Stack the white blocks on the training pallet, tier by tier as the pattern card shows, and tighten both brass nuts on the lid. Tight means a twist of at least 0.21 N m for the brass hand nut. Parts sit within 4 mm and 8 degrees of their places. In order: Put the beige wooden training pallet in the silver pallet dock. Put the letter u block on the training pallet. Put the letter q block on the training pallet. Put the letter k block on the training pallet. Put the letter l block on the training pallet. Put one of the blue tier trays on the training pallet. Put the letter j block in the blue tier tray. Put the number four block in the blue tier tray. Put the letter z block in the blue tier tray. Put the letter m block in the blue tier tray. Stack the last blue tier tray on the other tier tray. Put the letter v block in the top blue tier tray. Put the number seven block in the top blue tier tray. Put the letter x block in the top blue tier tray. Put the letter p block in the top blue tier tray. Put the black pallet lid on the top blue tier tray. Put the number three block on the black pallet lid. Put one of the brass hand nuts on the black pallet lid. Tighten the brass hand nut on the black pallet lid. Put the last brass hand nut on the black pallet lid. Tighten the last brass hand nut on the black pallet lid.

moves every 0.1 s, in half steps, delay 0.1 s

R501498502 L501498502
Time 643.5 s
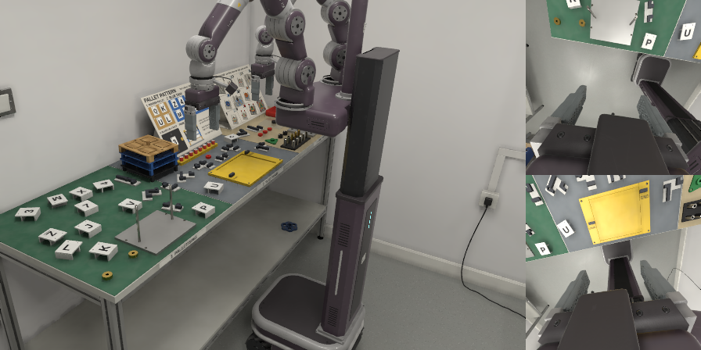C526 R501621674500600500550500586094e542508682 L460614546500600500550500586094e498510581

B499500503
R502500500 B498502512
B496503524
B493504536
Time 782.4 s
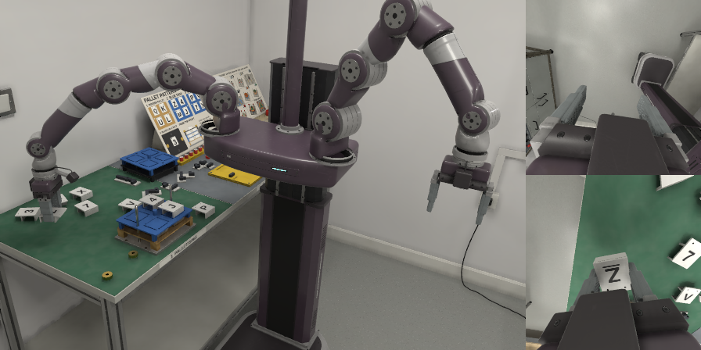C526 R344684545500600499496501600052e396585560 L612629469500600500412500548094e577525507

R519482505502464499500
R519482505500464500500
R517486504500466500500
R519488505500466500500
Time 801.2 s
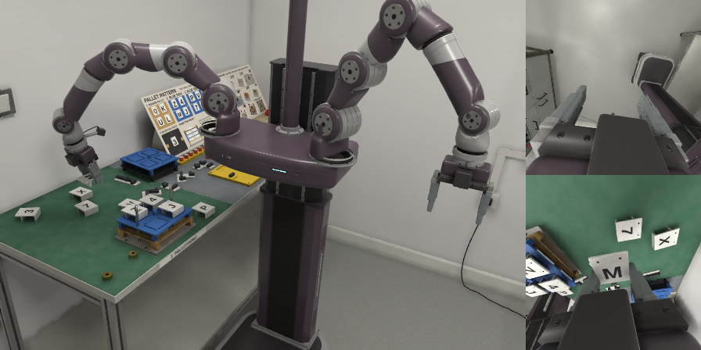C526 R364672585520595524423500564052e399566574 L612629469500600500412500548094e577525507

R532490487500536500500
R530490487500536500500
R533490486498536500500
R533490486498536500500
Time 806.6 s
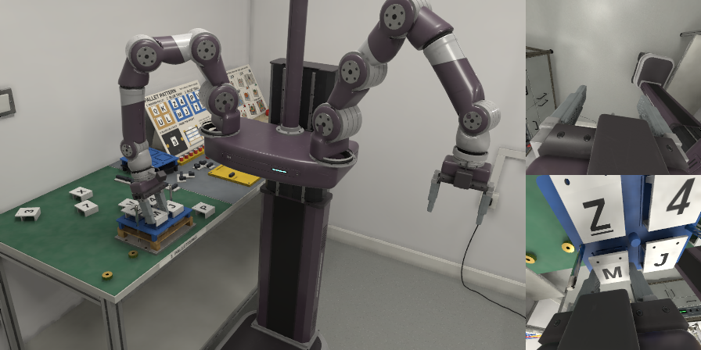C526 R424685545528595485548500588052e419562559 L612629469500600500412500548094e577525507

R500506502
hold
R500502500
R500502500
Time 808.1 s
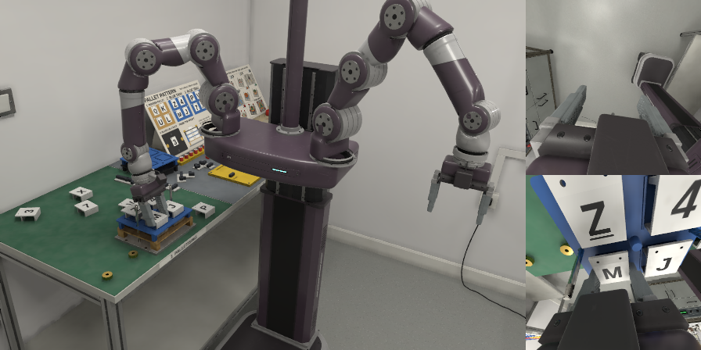C526 R424687545528595485548500588053e418564559 L612629469500600500412500548094e577525507

hold
R500498502
R500496502
R500490502
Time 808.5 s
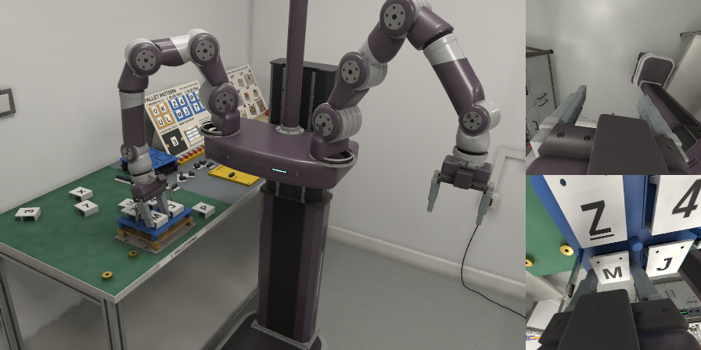C526 R424687545528595485548500588062e418564559 L612629469500600500412500548094e577525507

R500482502
R500468502
R500456502
R500444502
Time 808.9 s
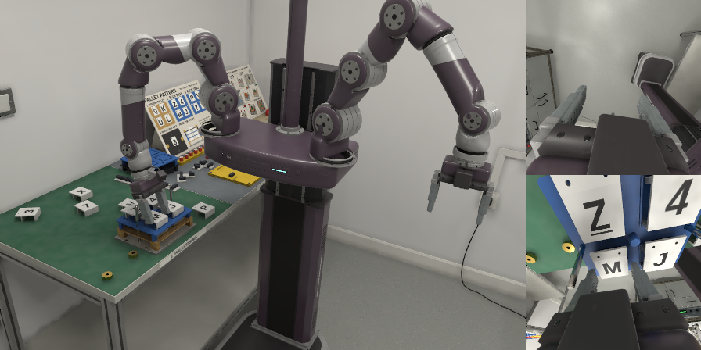C526 R424683545528595485548500588062e419560559 L612629469500600500412500548094e577525507

R500440502
R502446500
R502458500
R500472502
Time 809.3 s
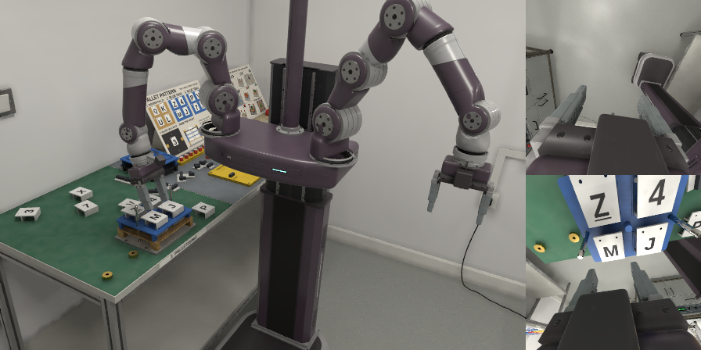C526 R424671546527595485548500588062e424549561 L612629469500600500412500548094e577525507

R498484501
hold
R500498500
hold
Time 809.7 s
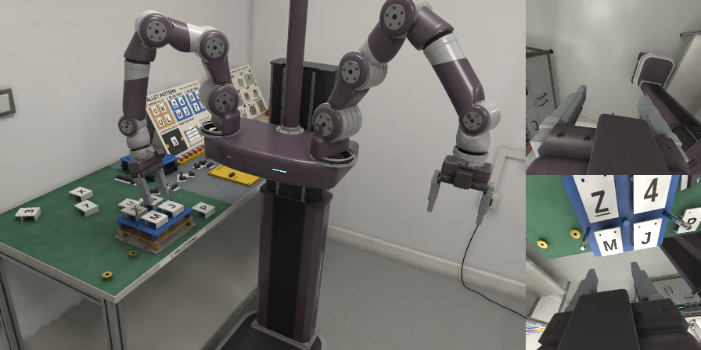C526 R424667546528595485548500588062e425546562 L612629469500600500412500548094e577525507

hold
R494498507500500500474
R488498515
R478498530
R469496542500498500500
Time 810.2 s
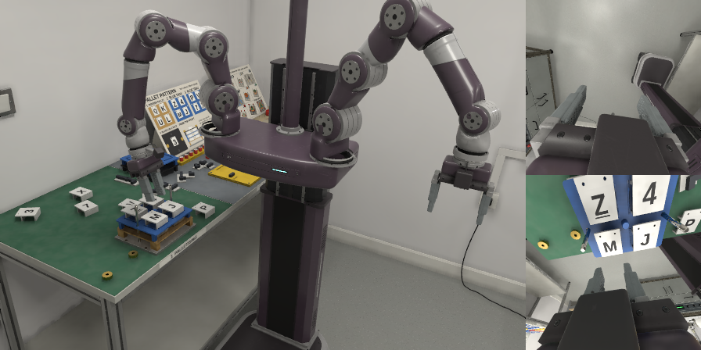C526 R423667547528595485548500588036e425545563 L612629469500600500412500548094e577525507

R457496557500494500500
R447496569501490502500
R443498580503482505500
R446498585505472505500
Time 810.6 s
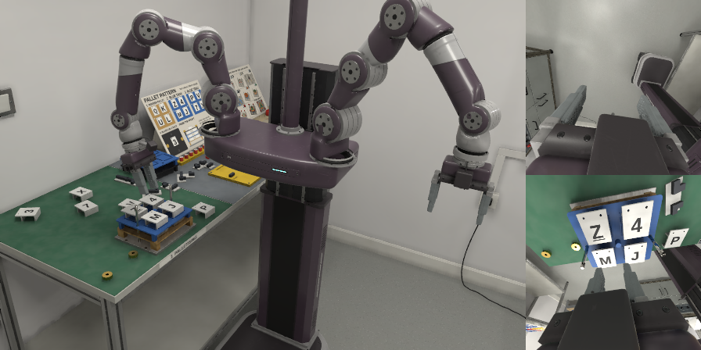C526 R414666558528595485545501589036e420546571 L612629469500600500412500548094e577525507

R453500581504466507500
R460500577504464509500
R466500578504464509500
R470502579504464509500
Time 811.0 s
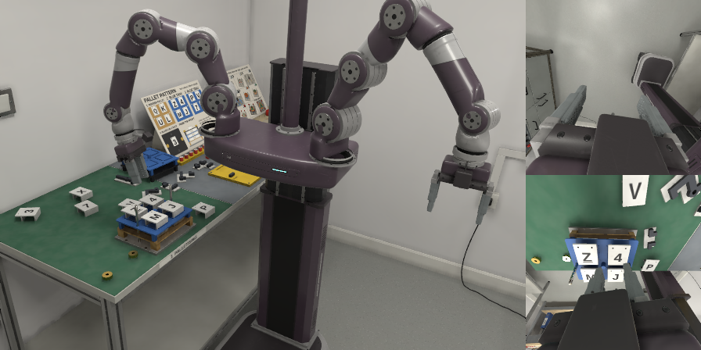C526 R404666576526596492524501597036e417547580 L612629470500600500412500548094e577525507

R474504578504464509500
R474504578504464509500
R476506579502464509500
R480506580500464508500
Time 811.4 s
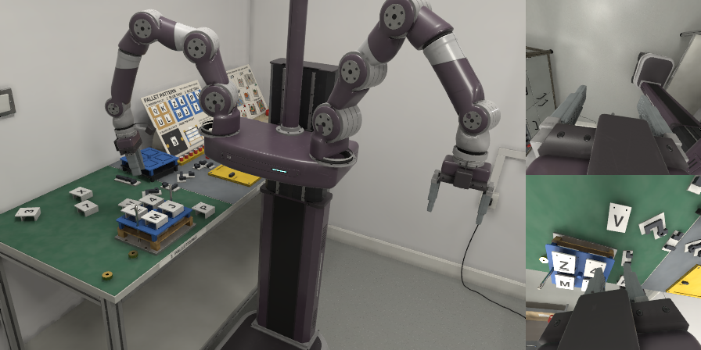C526 R399667592520598499498501600036e416548588 L612629470500600500412500548094e577525507

R482506578500464508500
R484506579502464509500
R484504579500464508500
R486504579500464508500
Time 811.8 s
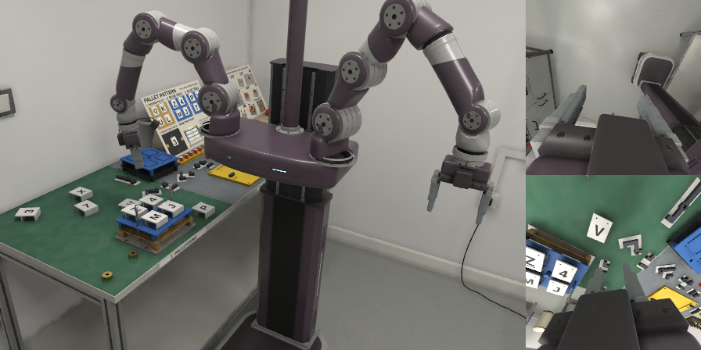C526 R395668609514599503472501596036e416549597 L612629470500600500412500548094e577525507

R489506578498464508500
R489506578498464508500
R489506578498464508500
R489506578498464508500
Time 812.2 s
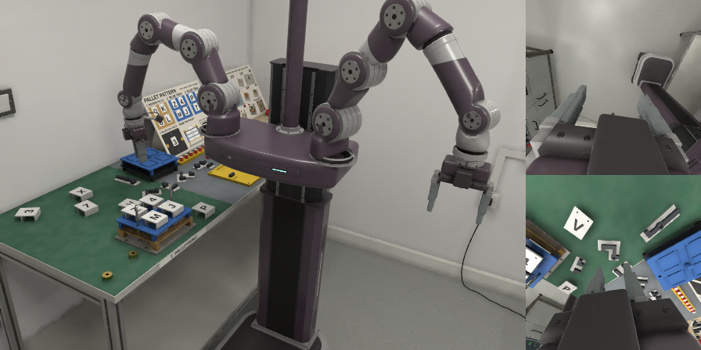C526 R393670626508600503448501585036e418552607 L612629470500600500412500548094e577525507

R489506578497464505500
R488506581497464505500
R488506590497468505500
R486508597497474505500
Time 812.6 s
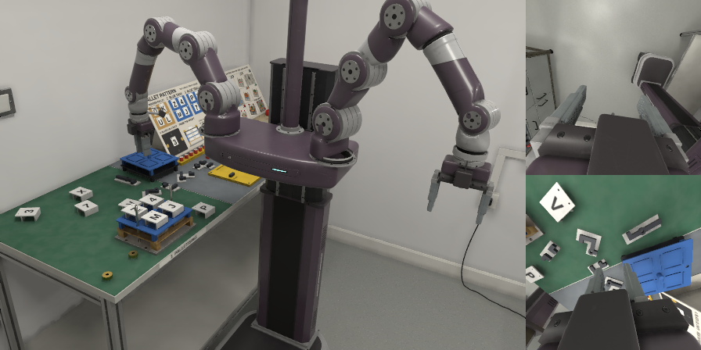C526 R390671643503600501427501568036e419556618 L612629470500600500412500548094e577525507

R486508604499482504500
R486510606501490502500
R488514598
R491520586
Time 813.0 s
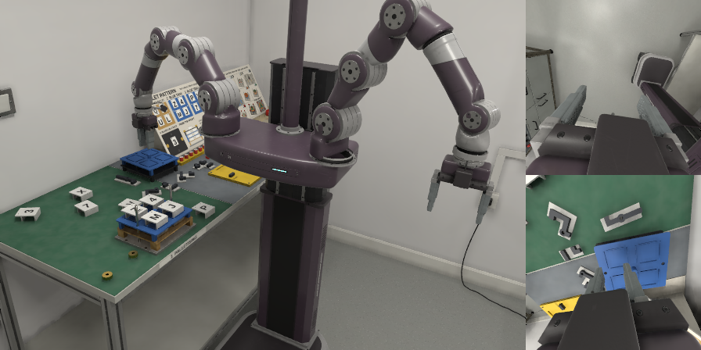C526 R388673664500600499418501557036e420565630 L612629470500600500412500548094e577525507

R493532560502500500500
R496542534
R497536514
R498522501
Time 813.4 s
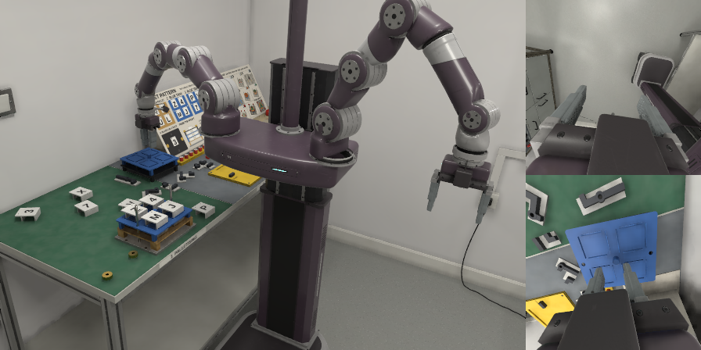C526 R387680678501600499418501557036e420578638 L612629470500600500412500548094e577525507

R499508498
hold
hold
hold
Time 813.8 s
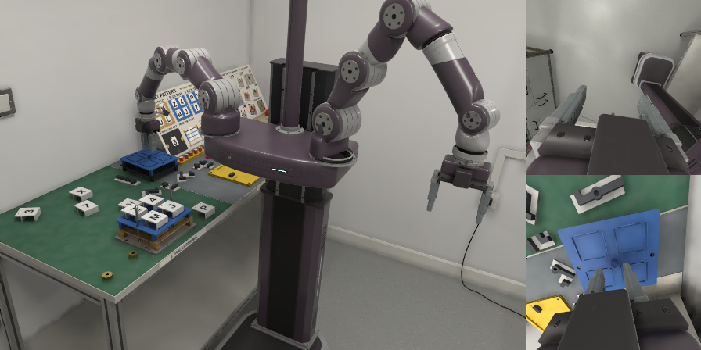C526 R387683679500600500418500557036e420580638 L612629470500600500412500548094e577525507

hold
hold
R499498496
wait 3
R500500498
R500504498
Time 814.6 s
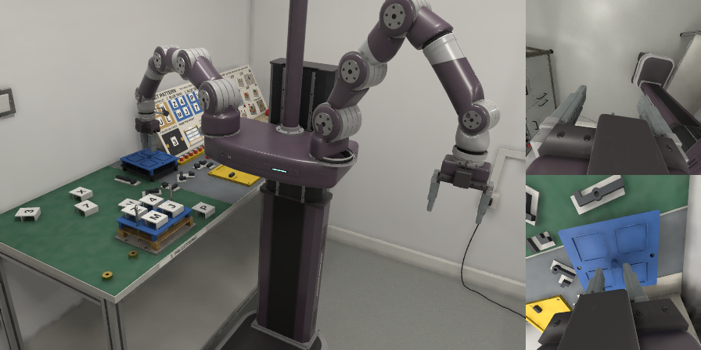C526 R386683678500600500418500557036e420580638 L612629470500600500412500548094e577525507

R499508498
R498510500
R498514500
R498518500
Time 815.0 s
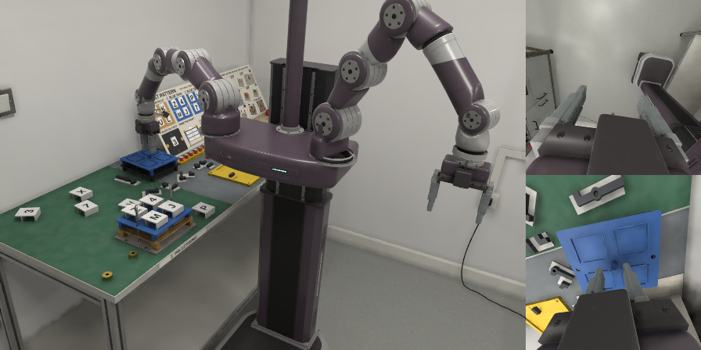C526 R386685678500600500418501557036e419582638 L612629470500600500412500548094e577525507

R497520497
R499518498
R500514498
R500510500
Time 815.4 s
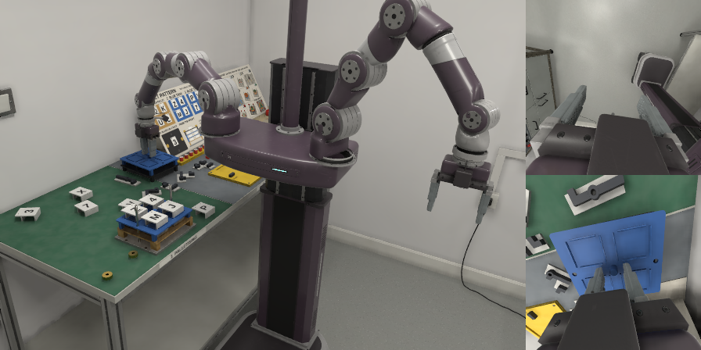C526 R386689678500600499418501557036e419586638 L612629470500600500412500548094e577525507

R498506500
R500504498
hold
hold
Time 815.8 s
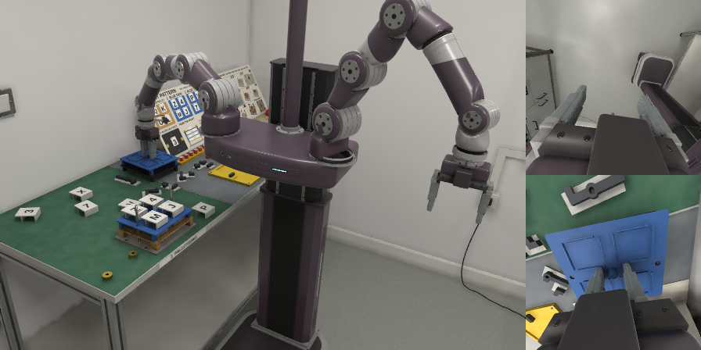C526 R386691679500600500418501557036e419587639 L612629470500600500412500548094e577525507

hold
R500498498500500500464
hold
hold
